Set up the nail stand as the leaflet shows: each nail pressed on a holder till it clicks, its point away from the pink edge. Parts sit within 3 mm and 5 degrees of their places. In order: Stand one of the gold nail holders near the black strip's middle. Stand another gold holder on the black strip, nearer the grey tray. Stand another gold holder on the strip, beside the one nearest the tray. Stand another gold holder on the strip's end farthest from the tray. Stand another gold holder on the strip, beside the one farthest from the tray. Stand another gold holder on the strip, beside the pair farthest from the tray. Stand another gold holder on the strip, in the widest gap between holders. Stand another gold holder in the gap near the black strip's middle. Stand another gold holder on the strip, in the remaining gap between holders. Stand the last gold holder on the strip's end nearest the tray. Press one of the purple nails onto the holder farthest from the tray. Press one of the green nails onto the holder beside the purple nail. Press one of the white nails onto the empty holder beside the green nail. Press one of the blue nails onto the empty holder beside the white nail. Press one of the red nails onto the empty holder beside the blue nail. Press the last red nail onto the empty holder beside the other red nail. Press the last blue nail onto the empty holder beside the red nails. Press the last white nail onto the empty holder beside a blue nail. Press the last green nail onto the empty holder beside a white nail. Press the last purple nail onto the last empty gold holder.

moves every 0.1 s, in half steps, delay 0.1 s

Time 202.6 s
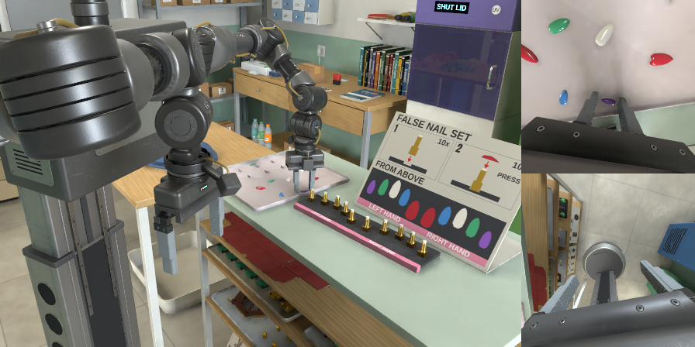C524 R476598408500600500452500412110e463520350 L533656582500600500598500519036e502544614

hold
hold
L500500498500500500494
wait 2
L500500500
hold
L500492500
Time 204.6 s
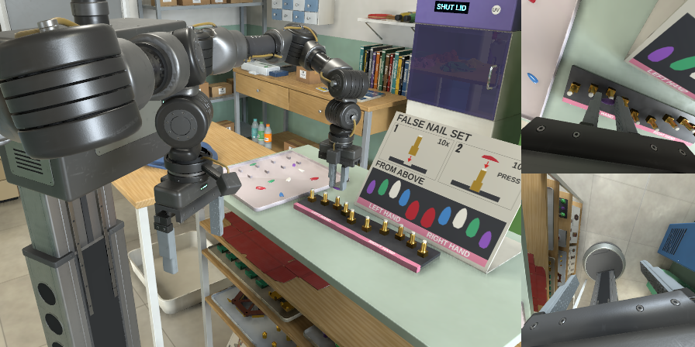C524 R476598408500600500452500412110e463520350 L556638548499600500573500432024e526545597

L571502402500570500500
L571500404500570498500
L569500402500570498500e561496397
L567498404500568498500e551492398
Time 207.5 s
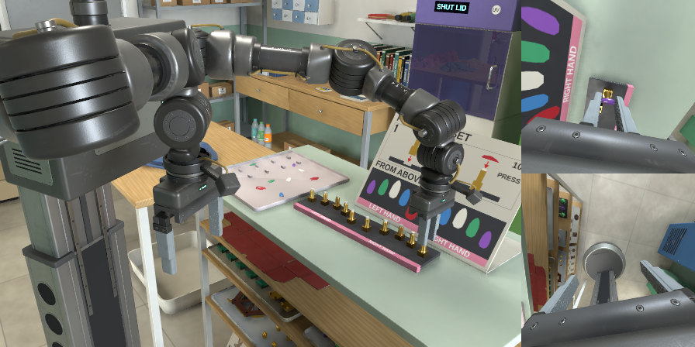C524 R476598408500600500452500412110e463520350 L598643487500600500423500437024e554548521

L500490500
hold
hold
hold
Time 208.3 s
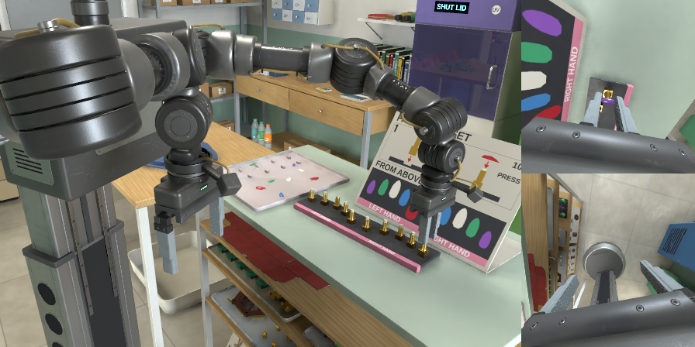C524 R477598408500600500452500412110e463520350 L599642487500600500423500436024e554547521

hold
hold
hold
hold
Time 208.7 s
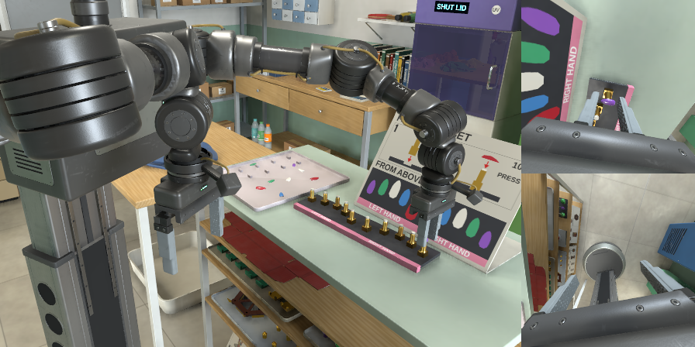C524 R477598408500600500452500412110e463520350 L599643487500600500423500436033e554548521

L498498502
L491490509
L480482522500498500500
L459480553
L437482581500498500507
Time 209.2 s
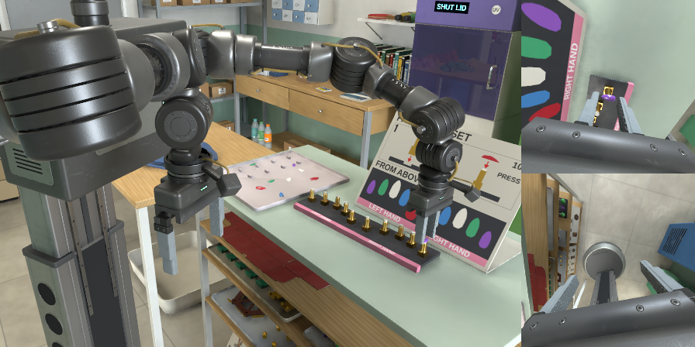C524 R477598408500600500452500412110e463520350 L597641489500600500423500436033e554546525

L421486601500498500500
L412492607500496500500
L410498608e464488635
L412498607500498502500e457490627
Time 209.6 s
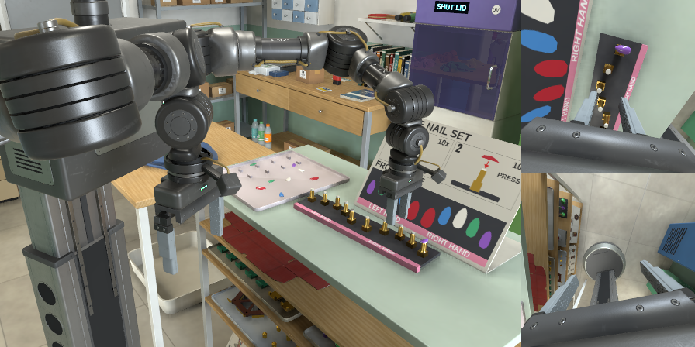C524 R476598408500600500452500412110e463520350 L583639507501600500424501435040e552542552

L414500605500498502500e449496620
L415500603500498502500e442498613
L412502605500498502500
L414500605500496502500
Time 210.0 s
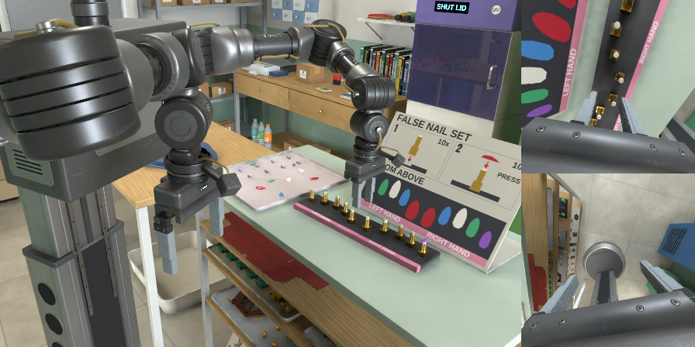C524 R476598408500600500452500412110e463520350 L566639528501600500425501434040e542541577

L412500607
L415498603
L414498605500498500500
L414500607
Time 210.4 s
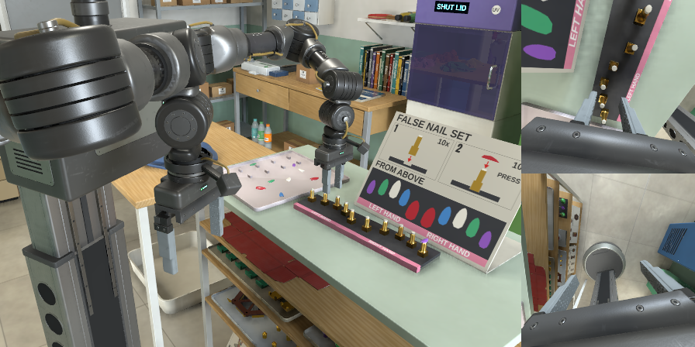C524 R476598408500600500452500412110e463520350 L548638550500600500426500432040e524543599

L412502605500496502500
L410502604
L413504603
L413508603502498500500
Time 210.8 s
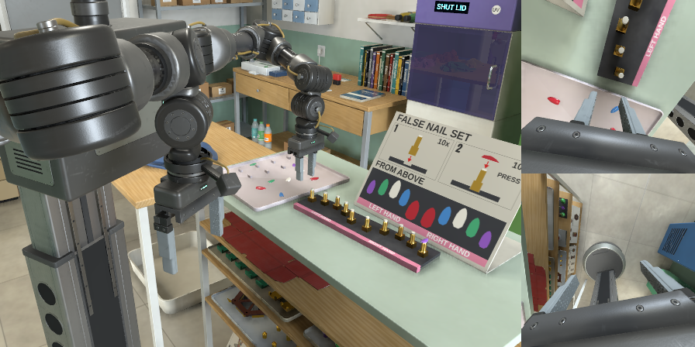C524 R476598408500600500452500412110e463520350 L531639571500600499428500431040e498545616

L419514599502496500500e377482531
L425520594e388480522
L441528577500498500500e413490508
L457534552500498500500e443502505
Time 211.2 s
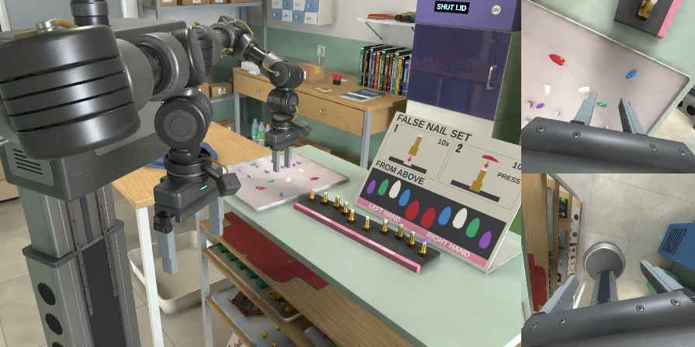C524 R476598408500600500452500412110e463520350 L514641592500600500429500430040e472542624

L475532530
L491524513
L500514504
hold
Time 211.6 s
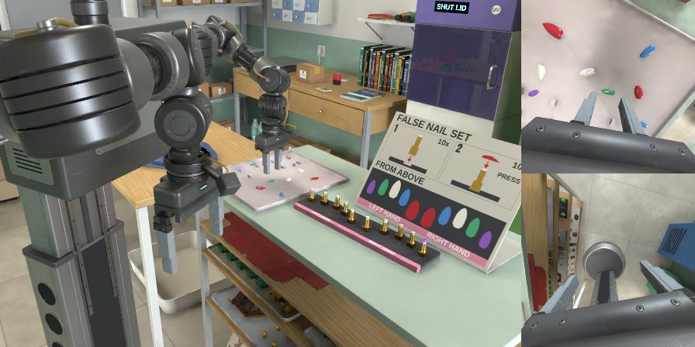C524 R476598408500600500452500412110e463520350 L509647600500600500430500429040e465543624

hold
hold
hold
L498512500500498500500
L496524498
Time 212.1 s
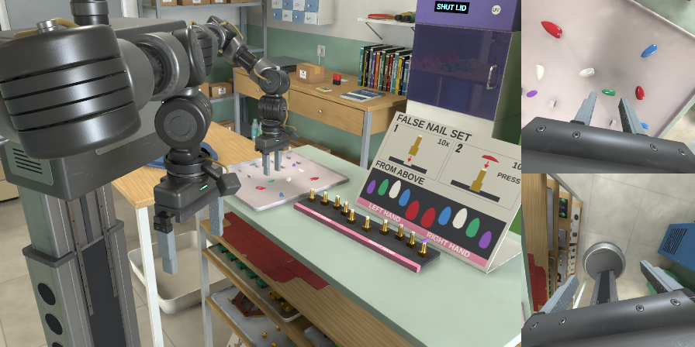C524 R476598408500600500452500412110e463520350 L509648600500600500430500429040e465543624

L496532500500498500500
L498532500
L500526500
L500516500e502510500
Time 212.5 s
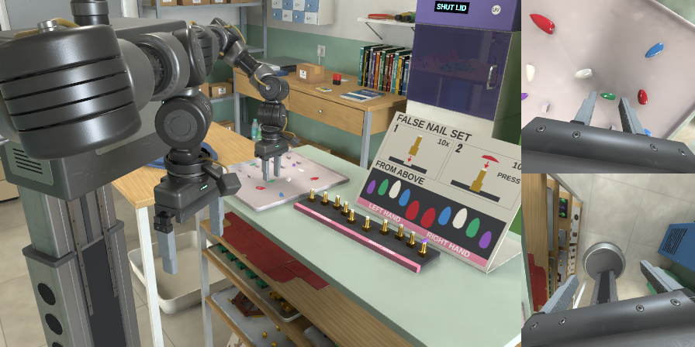C524 R476598408500600500452500412110e463520350 L508654600500600500430500428040e468545624

Le496510500
hold
L500500498
hold
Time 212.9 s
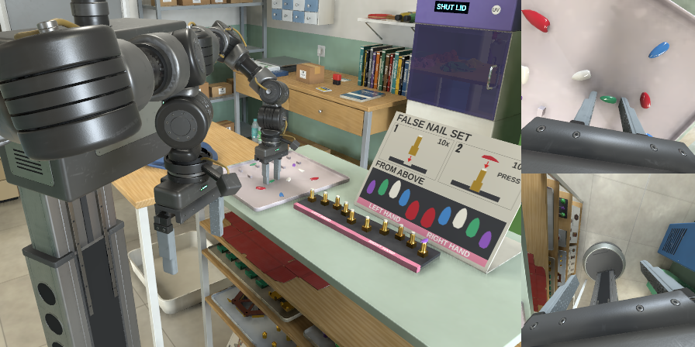C524 R476598408500600500452500412110e463520350 L508656600500600500430500428040e468547624

L500500500
L500500500500500500483
hold
hold
hold
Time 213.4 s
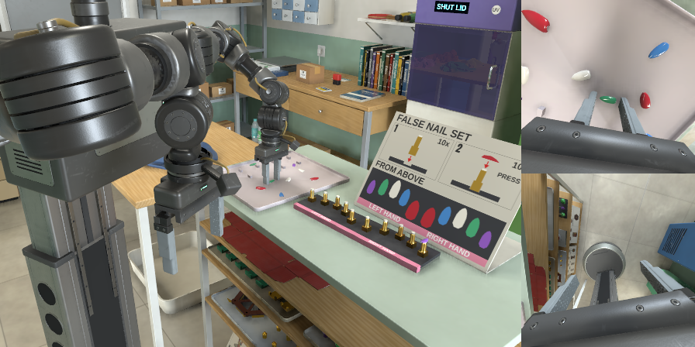C524 R476598408500600500452500412110e463520350 L508656600500600500430500428040e468547624

hold
hold
L500500500500500500494
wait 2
L500482500
L505460494
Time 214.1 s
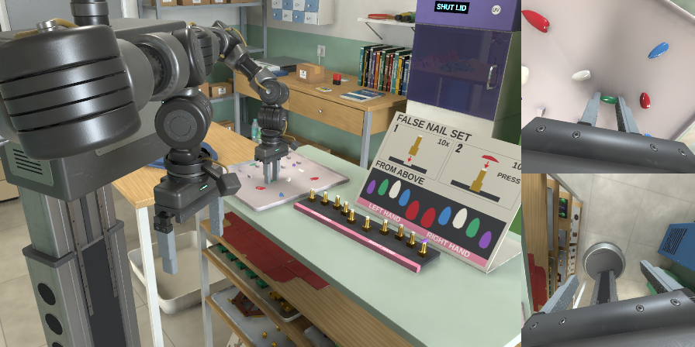C524 R476598408500600500452500412110e463520350 L508656600500600500430500428028e468547624

L522436474
L545424450
L569436422500502500500e581494489
L587458403500504500500e618506478
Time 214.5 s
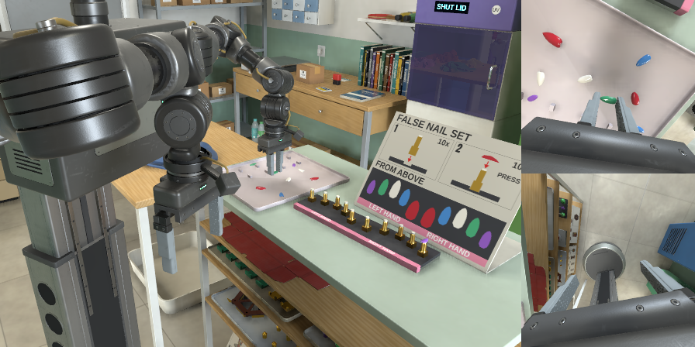C524 R476598408500600500452500412110e463520350 L512645595500600500430500428028e470542624

L594478394e642510464
L592490392500504502500e649508451
L592494390500504500500
L592498388
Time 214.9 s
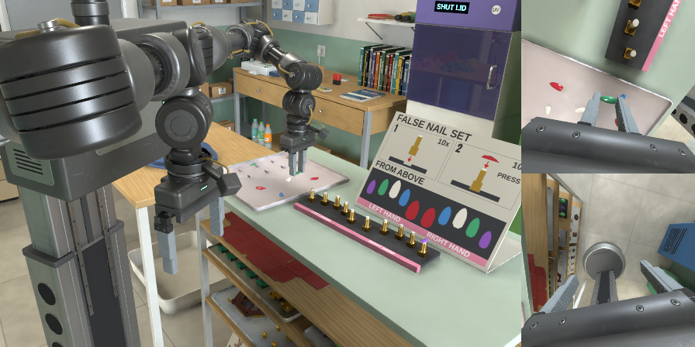C524 R477598408500600500452500412110e463520350 L530639575500600500429500430028e496544617

L592498390500502498500
L592498392500504500500
L592498394500504500500e609494403
L592500394
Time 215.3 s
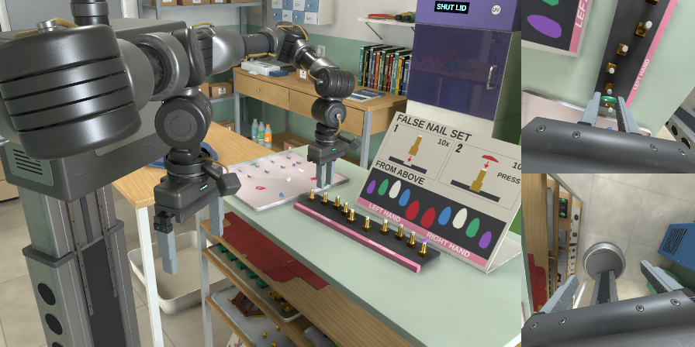C524 R476598408500600500452500412110e463520350 L548639552500600500427500431028e523545600

L594498394500504498500
L590500392
L592500394500504498500
L592500396
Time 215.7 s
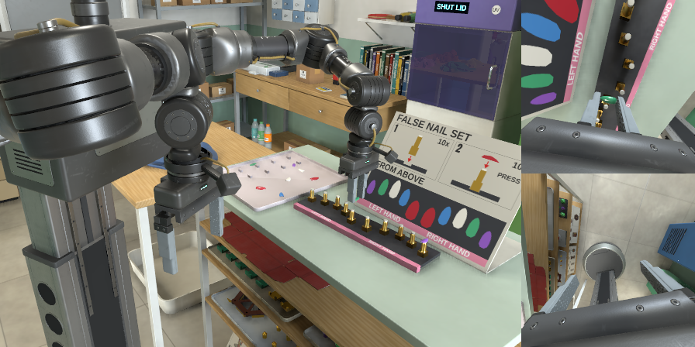C524 R476598408500600500452500412110e463520350 L567639530500600500426500433028e541544578

L591500398498504500500
L585500403
L572502416500504498500
L556502431
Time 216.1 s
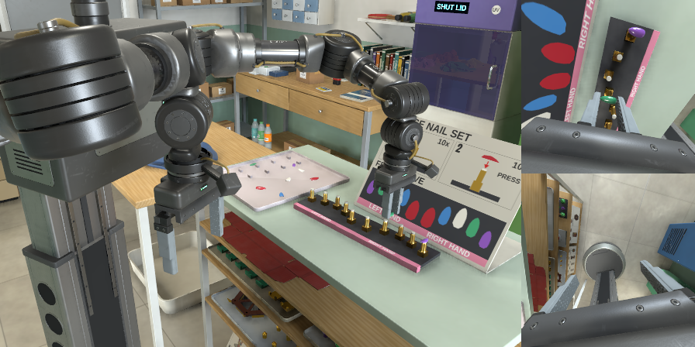C524 R477598408500600500452500412110e463520350 L585639509499600500424499435028e551546553

L536504455
L522504474
L511504491
L504502498
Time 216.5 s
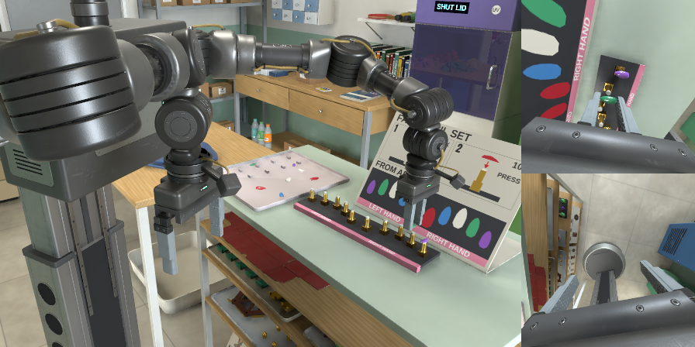C524 R476598408500600500452500412110e463520350 L593640498500600500424500436028e554547538

hold
hold
L500500500500502500500
hold
hold
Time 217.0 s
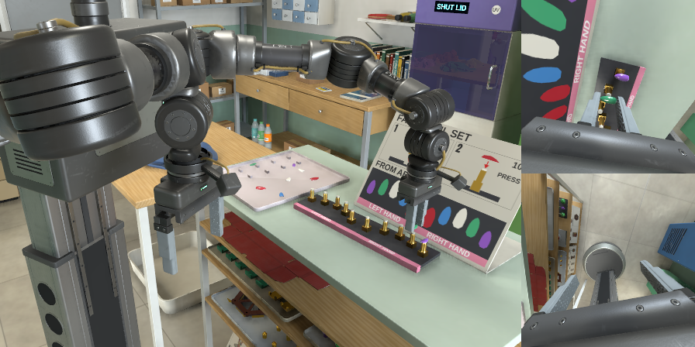C524 R476598408500600500452500412110e463520350 L594640498500600500423500436028e554547537

hold
L500506500500498500500
L500514498500496500500
L500520496
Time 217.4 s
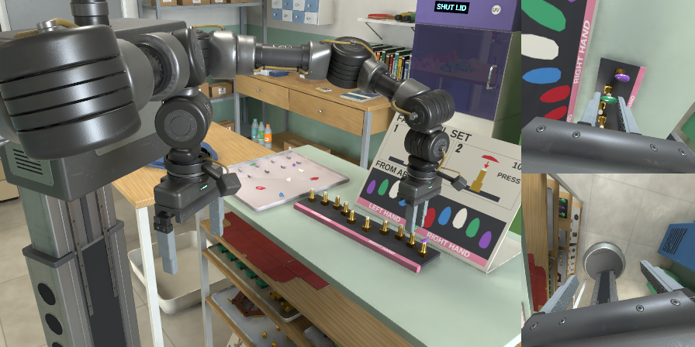C524 R476598408500600500452500412110e463520350 L594641498500600500423500436028e554548537

L500518498
L500512500
L500508500
L500506500
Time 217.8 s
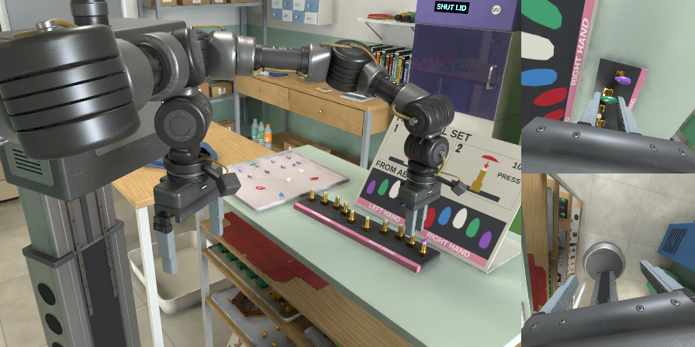C524 R476598408500600500452500412110e463520350 L594643497500600500424500435028e554550536

L502502500
L502496500
L500492500
hold
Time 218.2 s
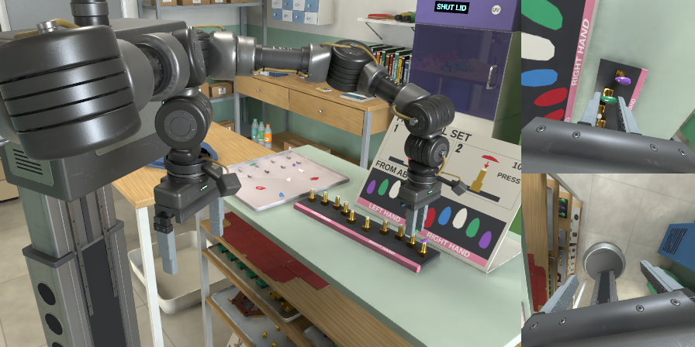C524 R477598408500600500452500412110e463520350 L594643497500600500424500435028e554549536

L498494500
hold
hold
hold
L500504500
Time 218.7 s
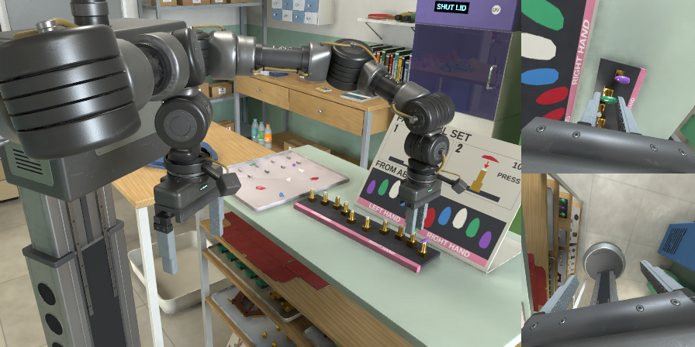C524 R476598408500600500452500412110e463520350 L594642497500600500424500435028e554549536

L500510500500500500515
L500508500500500500509
hold
L500502500
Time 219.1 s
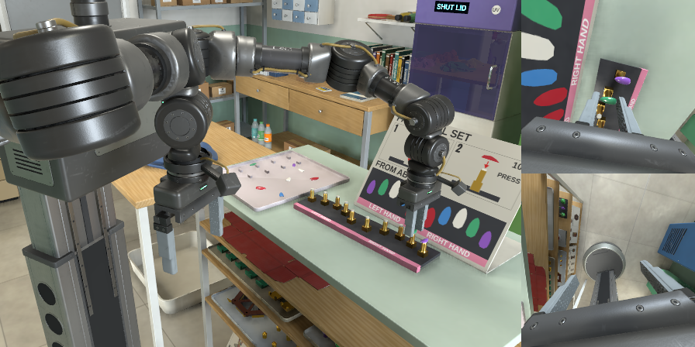C524 R476598408500600500452500412110e463520350 L594643497500600500424500435039e554550536

L498500502
L491490509500496500500e501484514
L482482522500492500500e497478536
L463478551500490500500e491480574
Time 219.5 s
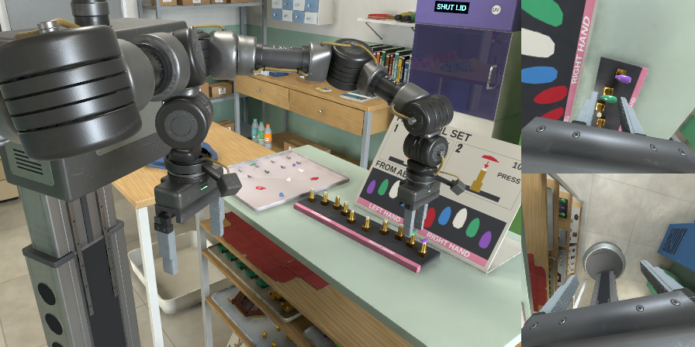C524 R477598408500600500452500412110e463520350 L593642498500600500425500434037e554549537

L443482577500488500504
L429486600500486500500
L422492608498484500500
L420496607500484502500
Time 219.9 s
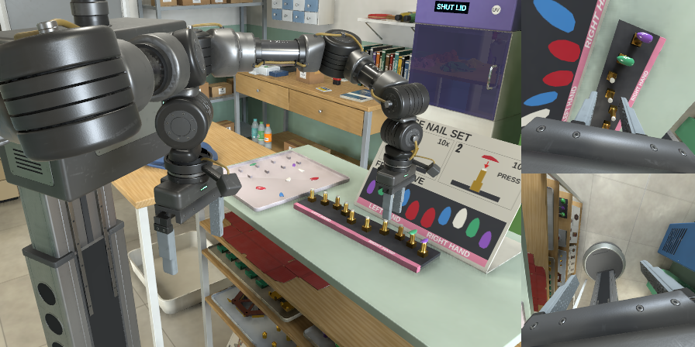C524 R477598408500600500452500412110e463520350 L582639514501600500431501427041e551545556

L418500607500486502500
L420500607500486502500
L422500608500486502500
L422500611500486502500
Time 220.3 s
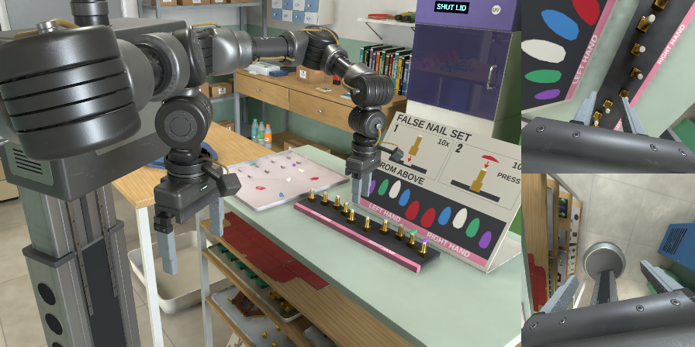C524 R476598408500600500452500412110e463520350 L566639536501600500439500421041e539545581

L424502612500486500500
L424502614500486500500
L424500614500486500500
L426498612500486502500
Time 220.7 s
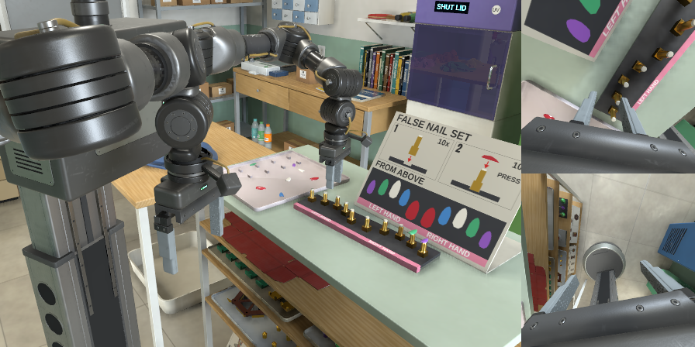C524 R477598408500600500452500412110e463520350 L551639560501600500447500415041e521545602

L426498610500486502500e388492564
L426502612502484502500e383496556
L426508610502484500500e379498549
L430514604500486500500
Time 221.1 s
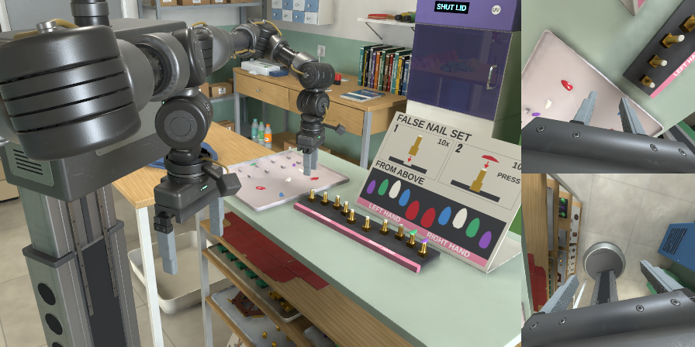C524 R476598408500600500452500412110e463520350 L536639583500600500457500410041e498543616

L435522595500486500500
L449530576500486500500
L463534555500488500500
L479530532500492500500e480506502
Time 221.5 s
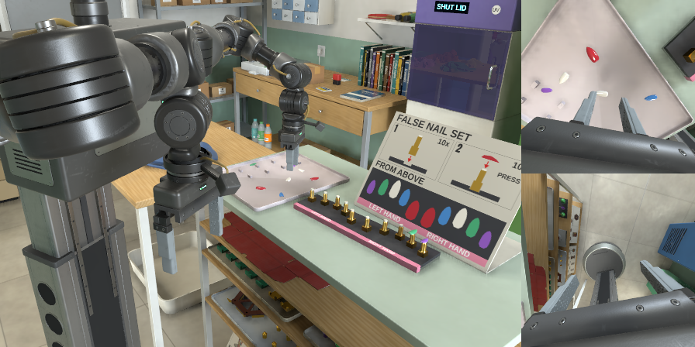C524 R476598408500600500452500412110e463520350 L524644600500600500466500406041e479542622

L491524515502494500500e492510501
L498514504
hold
hold
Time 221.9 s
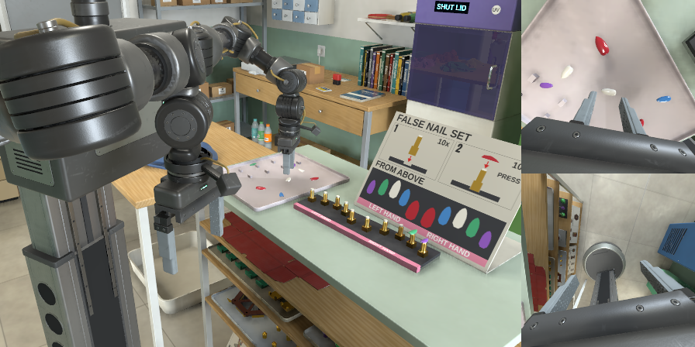C524 R476598408500600500452500412110e463520350 L522648604500600500469500405041e477543623

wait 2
L500512500
L500524498
L500532498
L500530500
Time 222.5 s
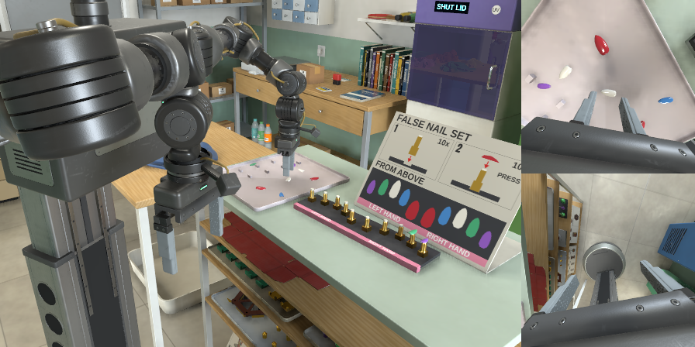C524 R476598408500600500452500412110e463520350 L522651603500600500469500405041e478544623

L500524502
L500514502
L500506500
hold
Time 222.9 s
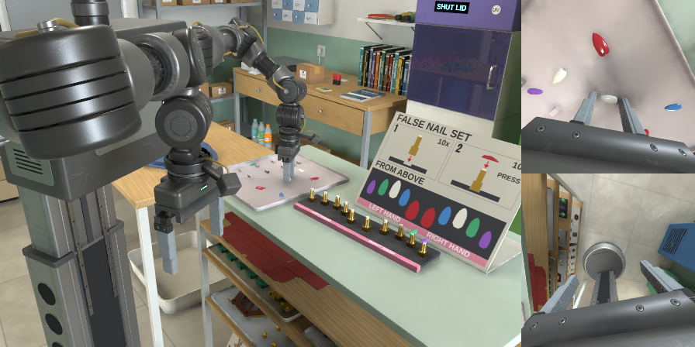C524 R477598408500600500452500412110e463520350 L522656604500600500469500405041e481544622

hold
hold
L500500500500500500484
hold
hold
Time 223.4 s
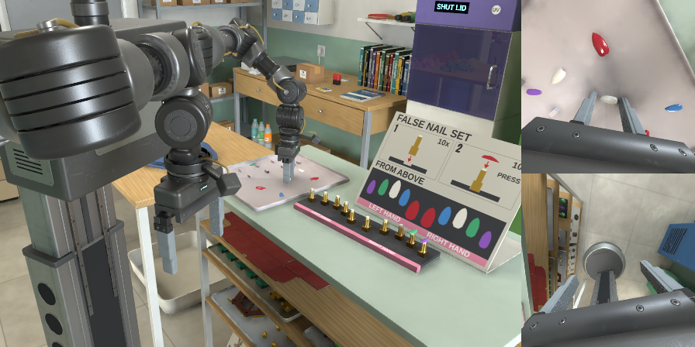C524 R476598408500600500452500412110e463520350 L523656603500600500469500405035e482544622

hold
hold
L500500498500500500494
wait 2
L500482500
L502460496
L516436473500504500500e490490503
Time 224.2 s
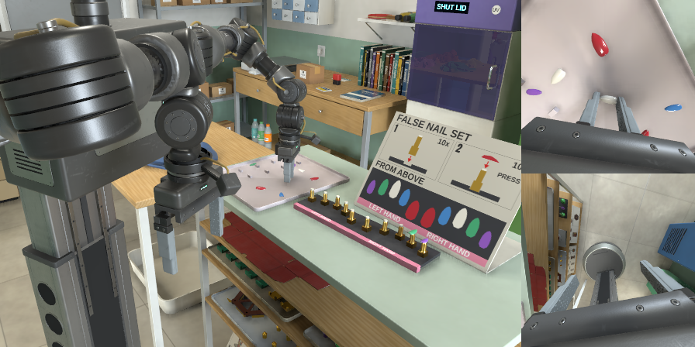C524 R477598408500600500452500412110e463520350 L523655603500600500469500405030e481544622

L537426445500508500500e516496497
L560436415500514500500e562500485
L574456394500516502500e595504474
L581478385500518502500
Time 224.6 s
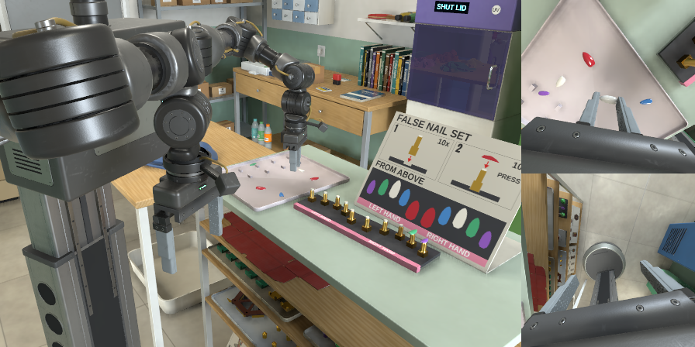C524 R476598408500600500452500412110e463520350 L529642594501600500464500407030e484543621

L583488383500518500500
L581496381500520500500
L581500383500518500500
L581500383500518500500
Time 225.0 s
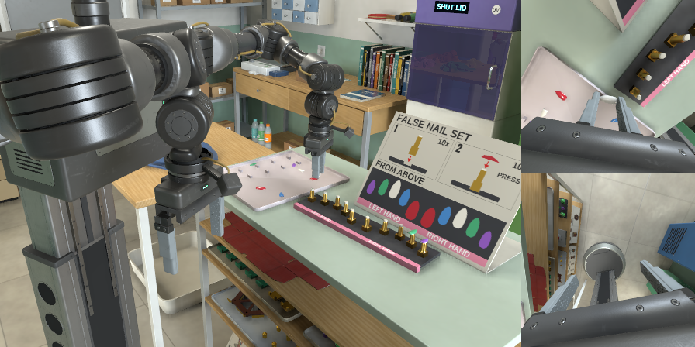C524 R477598408500600500452500412110e463520350 L545639570500600500453500412030e509544611

L581500383500518500500e609502407
L581500385500518500500e599500400
L580498387498518498500e592498396
L578498389500518498500
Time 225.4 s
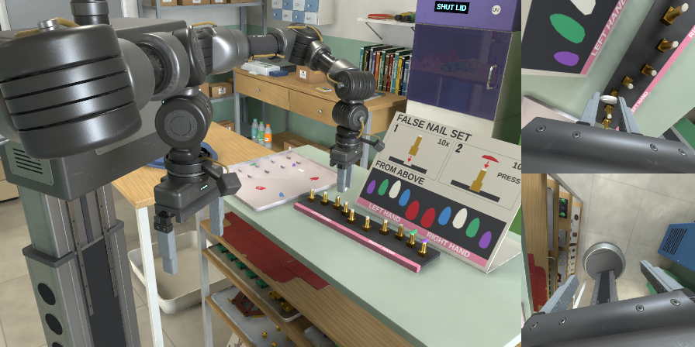C524 R477598408500600500452500412110e463520350 L561639546499600500442500419030e531545591

L578496389500518498500
L578498387500520500500
L573500398500518500500
L564502413498516498500
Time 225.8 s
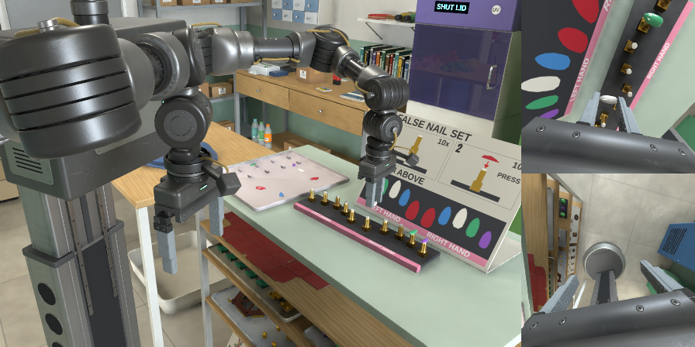C524 R476598408500600500452500412110e463520350 L577639523500600501432500427030e546545568

L550502430498514498500
L534504453500512498500
L521504472500508498500
L509504489
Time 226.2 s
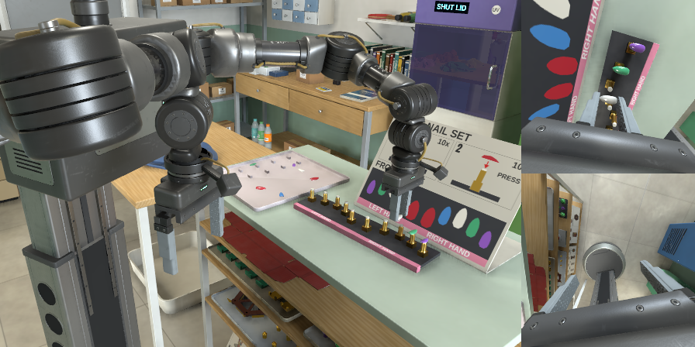C524 R477598408500600500452500412110e463520350 L588639508500600500424500435030e552546550

L502502496500502500500
hold
hold
hold
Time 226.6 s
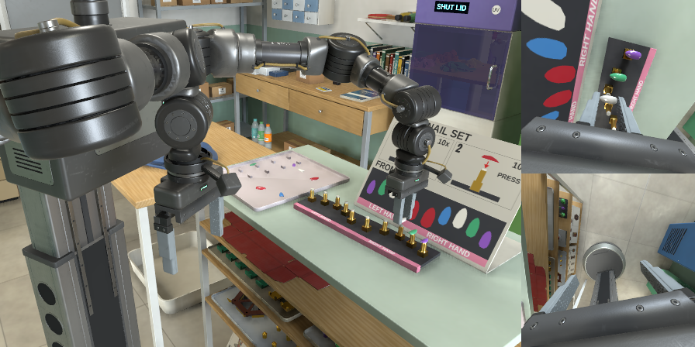C524 R476598408500600500452500412110e463520350 L589640506500600500423500436030e552547548

L500508500
L500516500
L500520500500498500500
L502518500
L500512498
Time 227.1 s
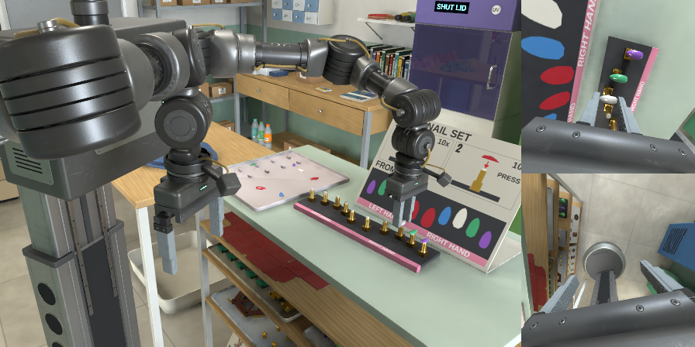C524 R476598408500600500452500412110e463520350 L589642506500600500423500436030e552548548

L500508500
L500506500
L500502500
L500498500
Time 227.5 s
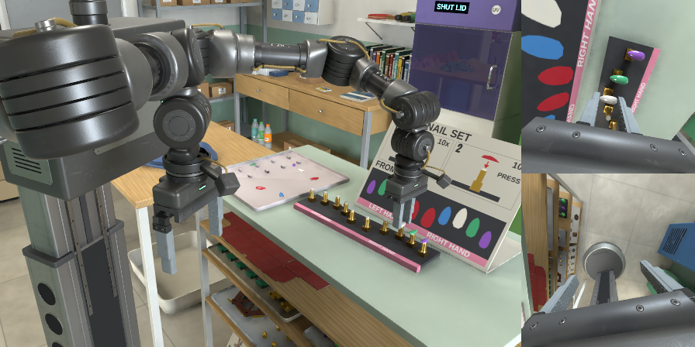C524 R476598408500600500452500412110e463520350 L589643506500600500424500435030e552549547

L500492500
hold
hold
hold
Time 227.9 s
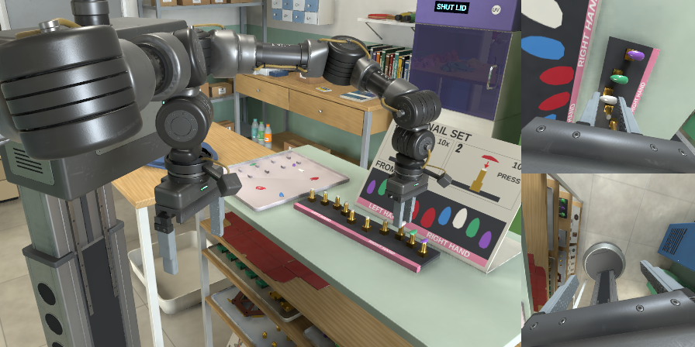C524 R477598408500600500452500412110e463520350 L589642506500600500424500435030e552548548

hold
hold
L500504500
L500508500500500500515
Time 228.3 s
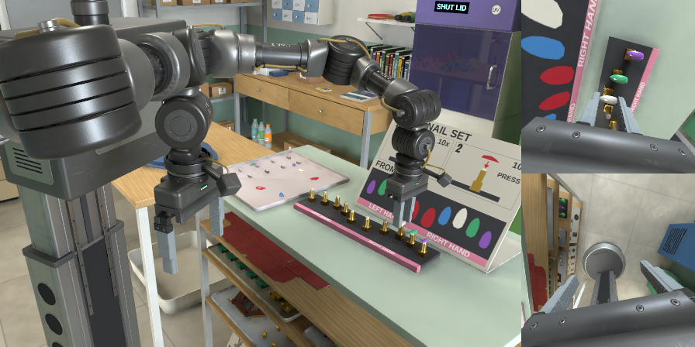C524 R477598408500600500452500412110e463520350 L589642506500600500424500435030e552548548

L500508500500500500509
hold
hold
L498498502
